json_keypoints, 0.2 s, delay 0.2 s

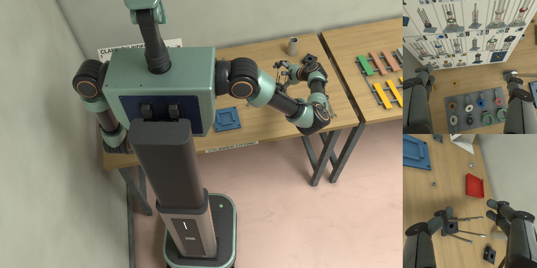R 491 -402 1041, 52 60 -60, 76 -1 65, 60, tips 0 -39 145, 12 38 146, -12 38 146. L 438 237 1093, 48 0 -88, 0 -100 0, 126, tips 0 75 145, 12 -74 147, -12 -74 147. Base. Camera -661 -239 2317, 54 11 -84, 7 -99 -9
{"right": {"points": [428.1, -474.4, 1113.9, 460.0, -401.8, 1015.2, 521.2, -402.4, 1067.4], "thumb": [0.0, -39.4, 145.4], "index": [11.5, 38.2, 146.2], "middle": [-11.5, 38.0, 146.2]}, "left": {"points": [380.4, 236.5, 1198.6, 437.7, 163.6, 1093.0, 437.7, 309.7, 1093.3], "thumb": [0.0, 75.2, 145.4], "index": [11.5, -74.1, 146.5], "middle": [-11.5, -74.1, 146.5]}, "base": [0.0, 0.0, 0.000]}

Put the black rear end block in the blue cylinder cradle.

{"right": {"points": [425.3, -466.1, 1106.1, 454.6, -410.7, 995.4, 510.7, -387.2, 1054.3], "thumb": [0.0, -41.0, 145.4], "index": [11.5, 40.6, 146.2], "middle": [-11.5, 40.4, 146.2]}, "left": {"points": [380.1, 236.5, 1198.6, 437.5, 163.5, 1093.2, 437.6, 309.6, 1093.3]}}
